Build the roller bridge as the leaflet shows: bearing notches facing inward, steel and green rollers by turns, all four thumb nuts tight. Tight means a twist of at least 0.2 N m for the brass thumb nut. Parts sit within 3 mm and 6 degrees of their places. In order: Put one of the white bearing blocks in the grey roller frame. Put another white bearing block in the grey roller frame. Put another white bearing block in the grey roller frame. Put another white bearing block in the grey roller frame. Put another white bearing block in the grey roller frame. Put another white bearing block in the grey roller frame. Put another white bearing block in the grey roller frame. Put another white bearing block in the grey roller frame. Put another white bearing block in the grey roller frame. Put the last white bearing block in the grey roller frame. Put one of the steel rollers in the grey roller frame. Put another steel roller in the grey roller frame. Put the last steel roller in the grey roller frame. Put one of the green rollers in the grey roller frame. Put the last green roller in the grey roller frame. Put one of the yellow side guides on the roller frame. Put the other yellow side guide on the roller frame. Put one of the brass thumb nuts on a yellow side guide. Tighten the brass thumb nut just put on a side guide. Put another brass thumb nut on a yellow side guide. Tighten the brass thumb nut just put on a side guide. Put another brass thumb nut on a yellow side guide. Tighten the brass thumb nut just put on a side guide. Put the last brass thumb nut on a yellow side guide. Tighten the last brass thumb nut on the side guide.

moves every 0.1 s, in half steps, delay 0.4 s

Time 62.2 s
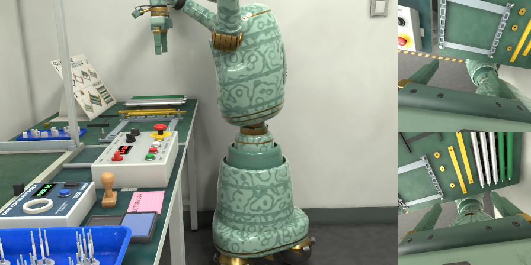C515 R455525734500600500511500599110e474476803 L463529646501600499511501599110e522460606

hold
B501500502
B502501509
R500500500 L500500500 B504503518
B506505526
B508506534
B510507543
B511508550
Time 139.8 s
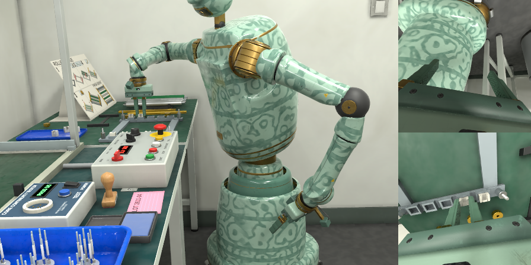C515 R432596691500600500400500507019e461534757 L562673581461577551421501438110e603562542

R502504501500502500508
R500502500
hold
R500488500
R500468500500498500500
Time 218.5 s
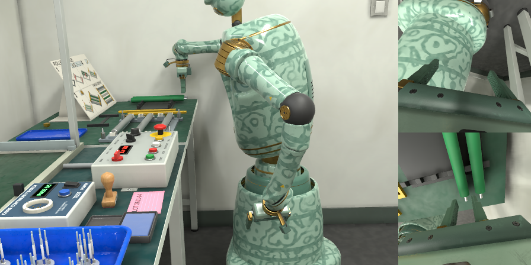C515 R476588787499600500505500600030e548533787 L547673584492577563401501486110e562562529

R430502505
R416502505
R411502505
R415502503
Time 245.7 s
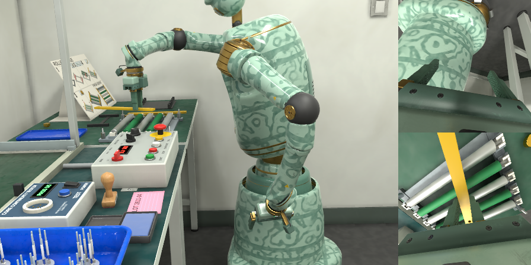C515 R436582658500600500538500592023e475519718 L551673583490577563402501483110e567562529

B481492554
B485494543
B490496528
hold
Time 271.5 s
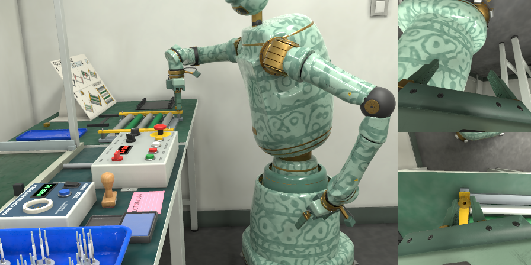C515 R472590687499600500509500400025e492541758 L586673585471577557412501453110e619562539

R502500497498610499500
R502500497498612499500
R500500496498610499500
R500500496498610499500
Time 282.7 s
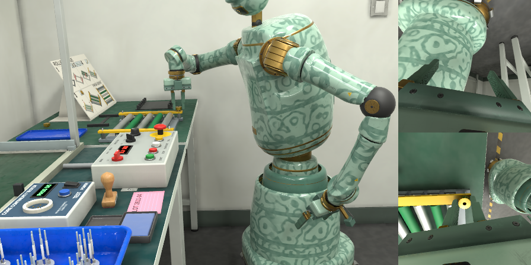C515 R474590687500600500600500503026e492550756 L586673585471577557412501453110e619562539

R504498500501616498500
R504498500501616498500
R504498500501616498500
R504498500500616500500
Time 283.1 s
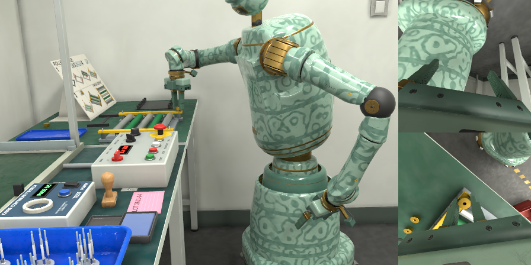C515 R473590687499600499566500425026e492544757 L586673585471577557412501453110e619562539

R504498500498616499500
R503498499499616497500
R503498499499618497500
R503498499500616500500
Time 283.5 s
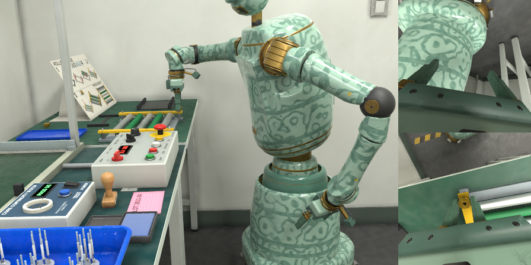C515 R472590687500600500484500401026e492539758 L586673585471577557412501453110e619562539

R503498499500616500500
R503498499500614500500
R503498499500614500500
R503498499500616500500
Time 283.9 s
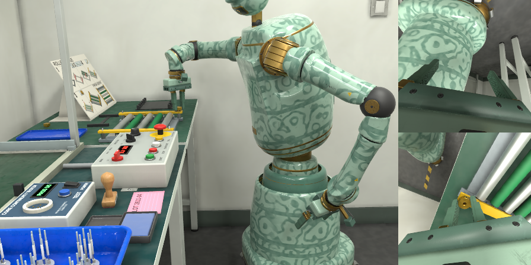C515 R472590688500600500413500450026e491534758 L586673585471577557412501453110e619562539

R503498499500614500500
R503498499500614500500
R503498499500616500500
R503498499500614500500
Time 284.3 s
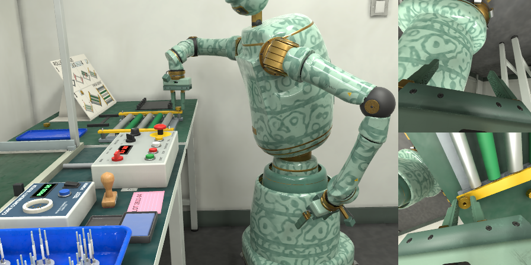C515 R473590689500600500406500535026e491529758 L586673585471577557412501453110e619562539

R503498499500614500500
R503498499500610500500
R503498499500588500500
R503498499500560500500
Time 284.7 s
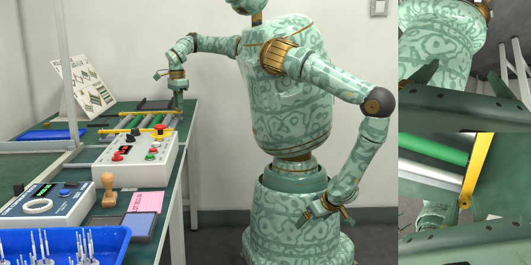C515 R474590689500600500468500595026e491525757 L586673585471577557412501453110e619562539

R503498499500532500500
hold
hold
R502496501500476500515
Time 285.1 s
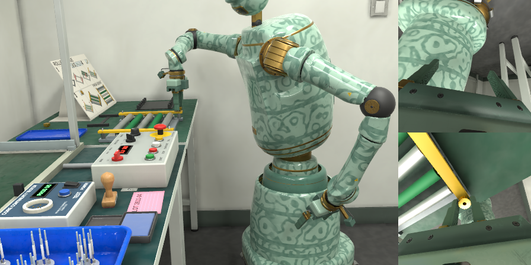C515 R474590688500600500545500589026e491521756 L586673585471577557412501453110e619562539

R502496501500450500507
R502498501500422500500
R500500500500398500500
R500500500500386500500
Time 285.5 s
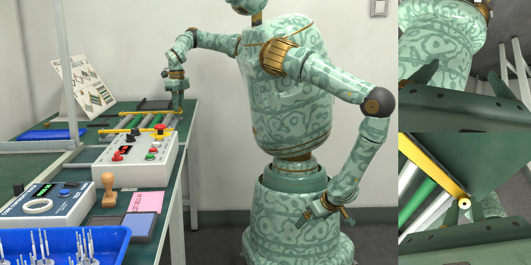C515 R474590688500600500557500582026e491520756 L586673585471577557412501453110e619562539

R500498500500384500500
R500498500500384500500
R500500500500386500500
R500500500500386500500
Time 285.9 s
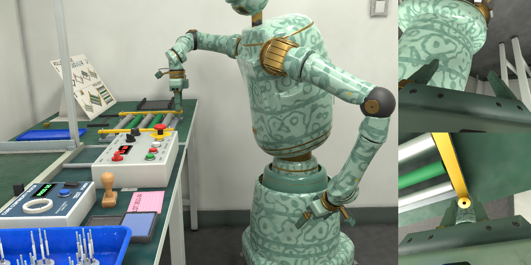C515 R474590688500600500505500600033e491523757 L587673585471577557412501453110e619562539

R500500500500386500500
R500500500500386500500
R500500500500386500500
R502498501500386500500
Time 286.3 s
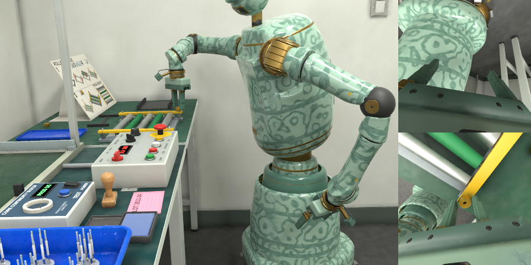C515 R474590689500600500425500567033e491528758 L587673585471577557412501453110e619562539

R503498499500386500500
R501500498499384502500
R500500500499384502500
R500500500500386500500
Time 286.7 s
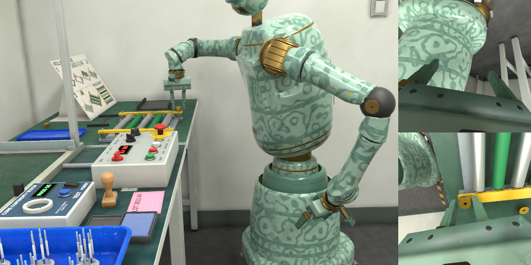C515 R473590688500600500401500485033e491532758 L586673585471577557412501453110e619562539

R500500500500386500500
R500500500500386500500
R502500501500386500500
R502498501500384500500
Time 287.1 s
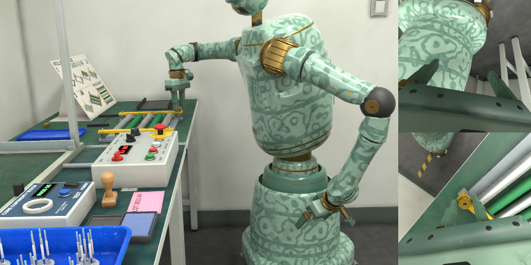C515 R473590688500600500449500414033e492537758 L586673585471577557412501453110e619562539

R500498500499386502500
R500500500499386502500e503532495
R502500501500386500500
R500500500500386500500
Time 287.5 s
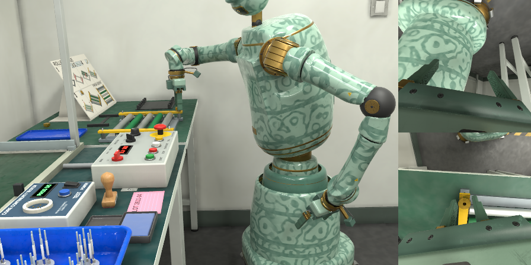C515 R473590687500600500523500403033e492542757 L587673585471577557412501453110e619562539

R500500500500390500500
R500500500500412500500
R500500500500444500485
R500498500500492500500
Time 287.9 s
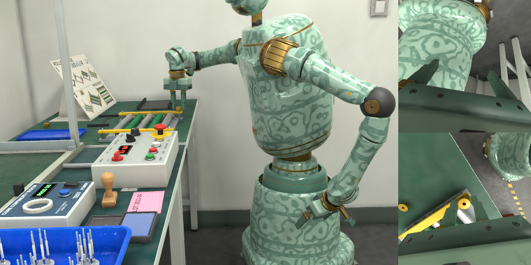C515 R474590687500600500594500466033e492548757 L586673585471577557412501453110e619562539

R503498499500536500500
R503500499500576500500
R503500499500604500500
R503500499500616500500
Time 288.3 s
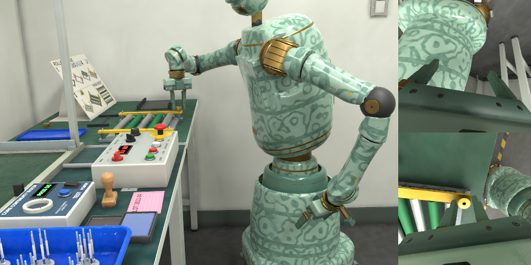C515 R474590687500600500595500531027e493552756 L587673585471577557412501453110e619562539

R503498499501616498500
R503498499501616498500
R503498499500616500500e500482504
R503498499500616500500
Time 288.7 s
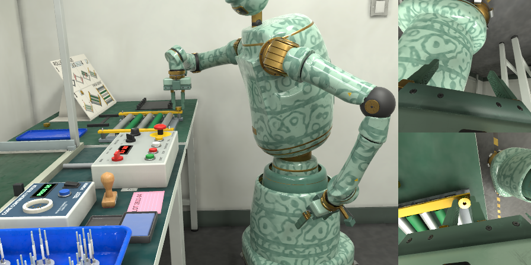C515 R474590687499600500598501481025e492548756 L587673585471577557412501453110e619562539

R503498499500616500500
R503498499500616500500
R503498499500616500500
R503498499498616499500
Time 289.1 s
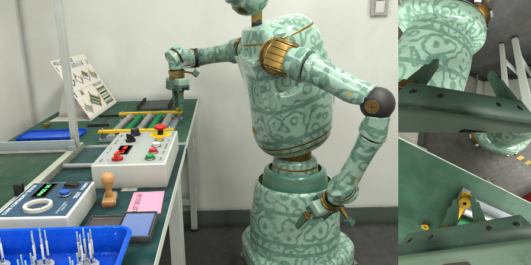C515 R473590687500600500548500412025e492543757 L586673585471577557412501453110e619562539

R504498500498616499500
R504498500500616500500
R504498500500616500500
R503498499500616500500
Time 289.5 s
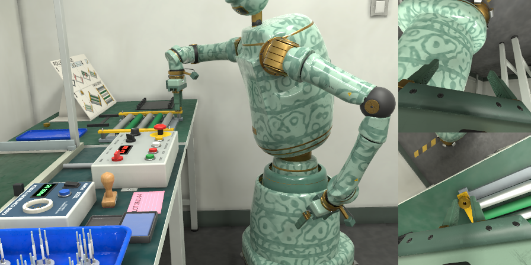C515 R472590687500600500463500407025e491538758 L586673585471577557412501453110e619562539

R503498499498616499500
R503498499498616499500
R503498499500616500500
R503498499500616500500
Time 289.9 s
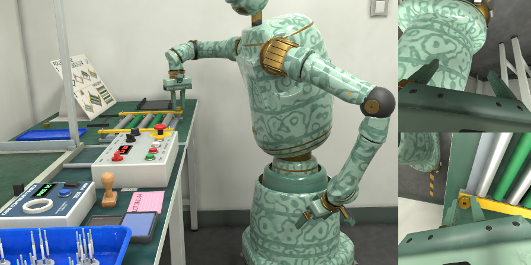C515 R473590688500600500405500470025e491533758 L586673585471577557412501453110e619562539

R503498499500616500500
R503498499500616500500
R503498499500616500500
R503496499500616500500
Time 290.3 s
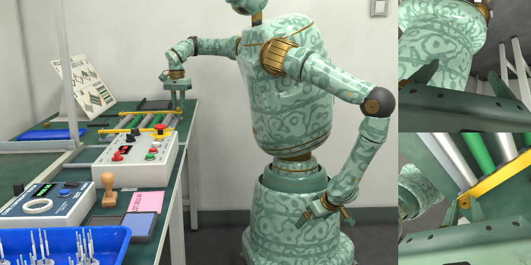C515 R473590689500600500416500555025e491529758 L586673585471577557412501453110e619562539

R503496499500612500500
R503496499500588500500
R503496499500562500500
R503496499500532500500
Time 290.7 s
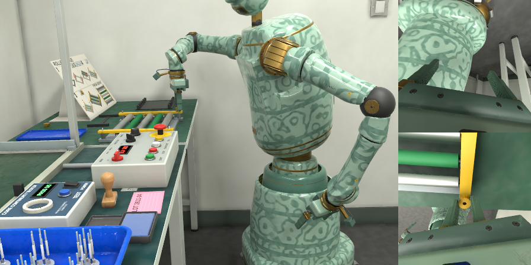C515 R474590688500600500489500599025e491524757 L586673585471577557412501453110e619562539

R503496499500510500500
hold
hold
R503496499500480500514
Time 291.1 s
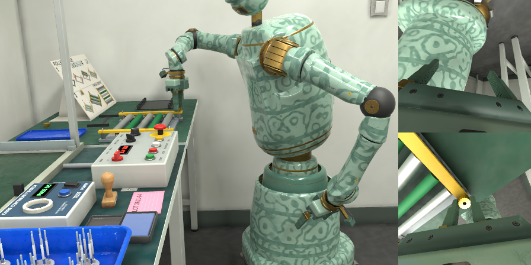C515 R474590688500600500553500585025e491521756 L586673585471577557412501453110e619562539

R503496499500456500507
R503496499500426500500
R500498500500402500500
R500500500500394500500
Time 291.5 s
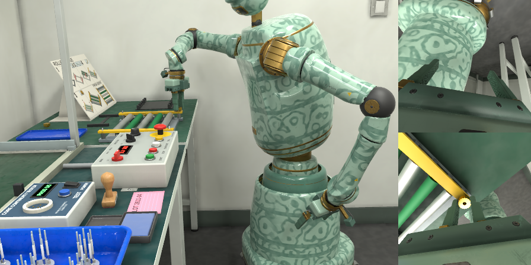C515 R474590688500600500557500582025e491521756 L586673585471577557412501453110e619562539

R500500500500392500500
R502500501500394500500
R502500501500394500500
R500500500500392500500
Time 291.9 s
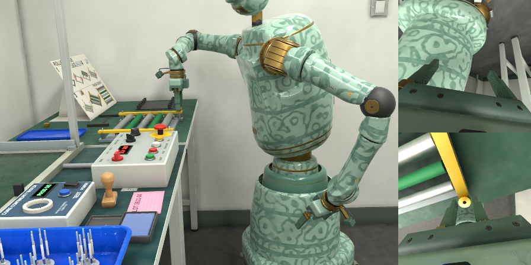C515 R474590688500600500507500600032e491523757 L587673585471577557412501453110e619562539

R500500500500392500500
R500498500502392501500
R500498500502392501500
R500500500500392500500
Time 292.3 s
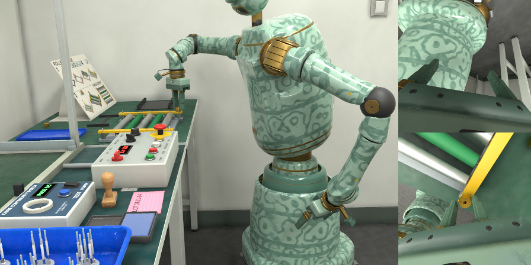C515 R474590689500600499432500573032e491528758 L587673585471577557412501453110e619562539

R502500501500392500500
R502500501500394500500
R500500500500394500500
R500500500500392500500
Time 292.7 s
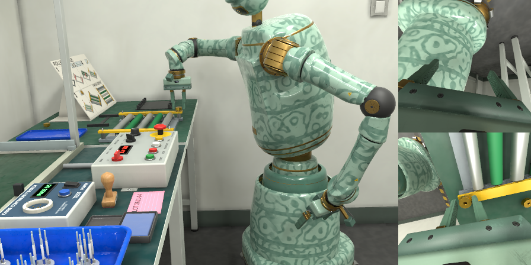C515 R473590688500600500400500499032e491532758 L587673585471577557412501453110e619562539

R500500500500392500500
R502500501500392500500
R502500501500392500500
R500498500499394502500
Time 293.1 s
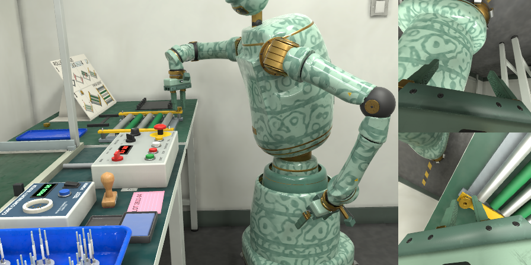C515 R473590688500600500433500426032e491536758 L587673585471577557412501453110e619562539

R500498500499394502500
R500500500500392500500
R500500500500392500500
R501500498500392500500
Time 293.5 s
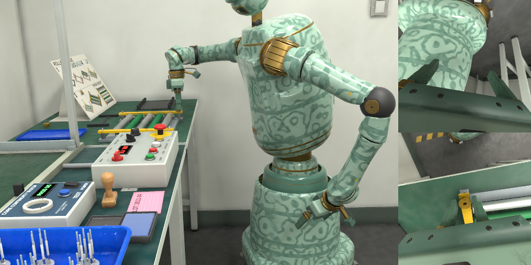C515 R473590687501600500510500401032e492541758 L587673585471577557412501453110e619562539

R503500499500396500500
R502500501500418500500
R502500501500448500483
R500498500500492500500
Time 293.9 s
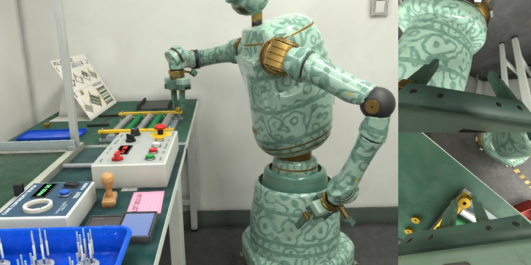C515 R473590687500600500580500440032e492546757 L586673585471577557412501453110e619562539

R500498500500536500500
R503498499500576500500
R503500499500602500500
R503500499500614500500
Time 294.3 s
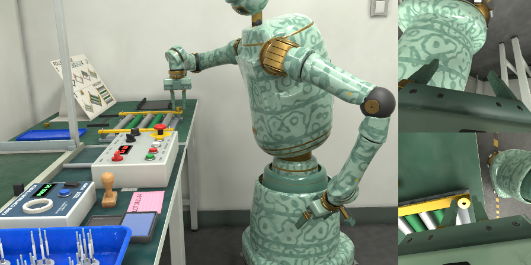C515 R474590687500600500600500498028e492549756 L586673585471577557412501453110e619562539

R503500499500616500500
R503500499500614500500
R503500499498614499500
R503500499498616499500
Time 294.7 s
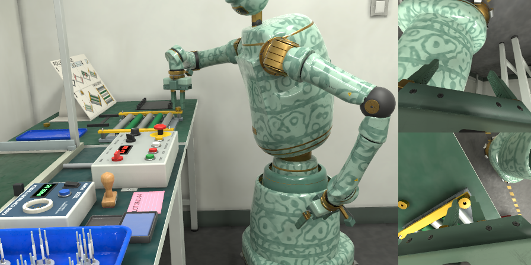C515 R474590687500600500587500451025e492546757 L586673585471577557412501453110e619562539

R503498499500616500500
R503498499500614500500
R503500499498614499500
R503500499498614499500
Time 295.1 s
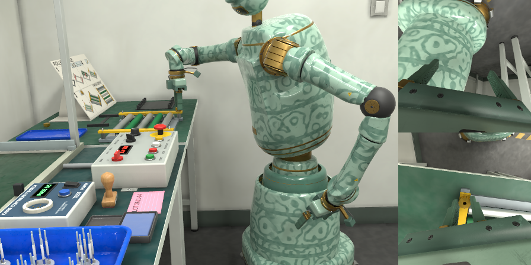C515 R473590687500600500518500402025e492540758 L586673585471577557412501453110e619562539

R503500499498614499500
R503500499498614499500
R504500500498614499500
R504500500501614498500
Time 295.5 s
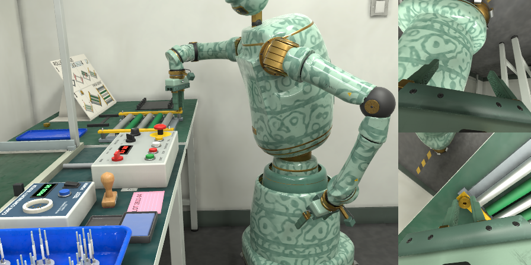C515 R473590688499600500436500423025e491536758 L586673585471577557412501453110e619562539

R504500500501614498500
R504500500498614499500
R504500500498610499500
R504500500498590499500
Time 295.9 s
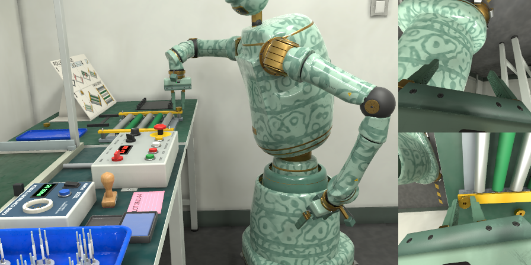C515 R473590688499600500400499499025e491531758 L586673585471577557412501453110e619562539

R503498499500562500500
R501498498500534500500
hold
R501498498500504500500
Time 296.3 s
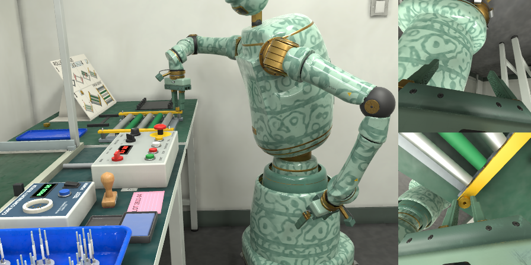C515 R474590689500600500433500574026e491527758 L586673585471577557412501453110e619562539

hold
hold
R502498501498514499500
R502498501498532499500
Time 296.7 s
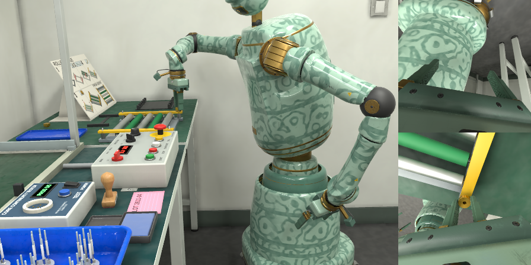C515 R474590689500600500456500590026e491525757 L586673585471577557412501453110e619562539

R502498501500550500500
R499498502500562500500
R499498502500554500500
R499498502502540501500
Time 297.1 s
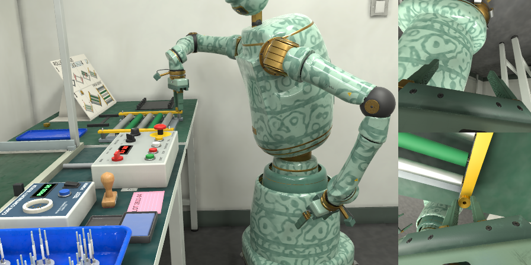C515 R474590689500600500461500592026e491525758 L586673585471577557412501453110e619562539

R499498502502522501500
hold
hold
R501498503500510500500
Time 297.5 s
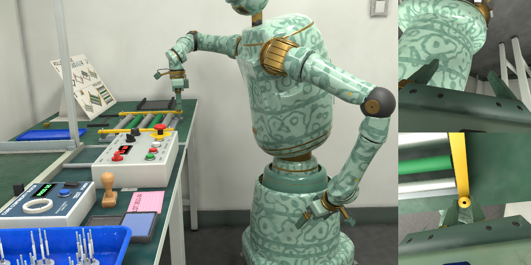C515 R474590688500600499499501600026e491523757 L587673585471577557412501453110e619562539

R501498503500520500500
R498498503500524500500
R498498503502522501500
R500498504502512501500
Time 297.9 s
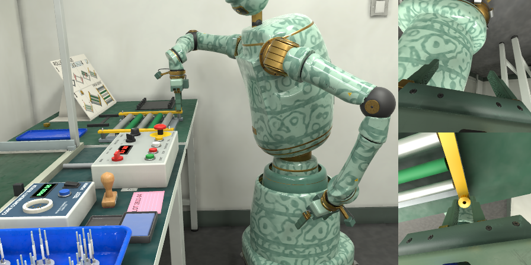C515 R474590688500600500508500600026e491523757 L587673585471577557412501453110e619562539

R501498503502504501500
hold
hold
R501498503500500500515
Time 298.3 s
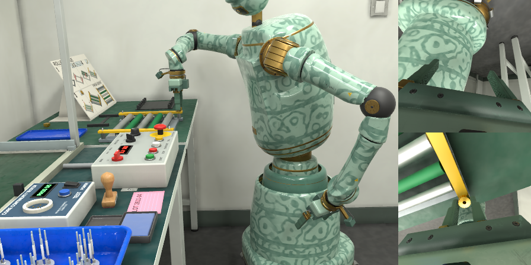C515 R474590688500600500524500597026e491522757 L587673585471577557412501453110e619562539

R501498503500500500508
R501500503
hold
R500496500
